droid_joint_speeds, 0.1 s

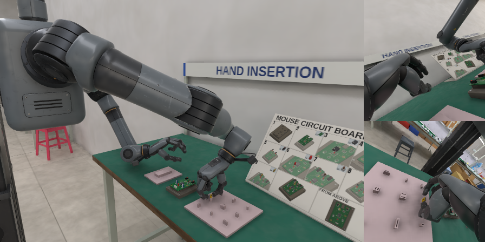R joints 53 43 -70 71 103 -97 -130, 476 -226 21, -8 -1 -100, -97 24 8, 8, tips 17 29 108, 25 64 109, 6 44 75, -13 40 66. L joints 52 42 -112 82 -79 -71 164, 522 15 86, 70 -54 -47, -45 17 -87, 26, tips 17 -26 124, 25 -68 125, 6 -68 124, -13 -41 66. Torso joints 734. Base. Camera -1 -754 460, 55 80 -24, 82 -57 0

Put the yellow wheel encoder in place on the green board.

[0.02, -0.03, 0.01, -0.03, 0.00, -0.01, 0.01, 0.91, 0.000, 0.000, 0.000, 0.000, 0.000, 0.000, 0.000, 0.000, 0.000, 0.000, 0.000, 0.000, 0.00, 0.00, 0.00, 0.00, 0.00, 0.00, 0.00, 0.73, 0.000, 0.000, 0.000, 0.000, 0.000, 0.000, 0.000, 0.000, 0.000, 0.000, 0.000, 0.000, 0.000, 0.000, 0.000, 0.00]
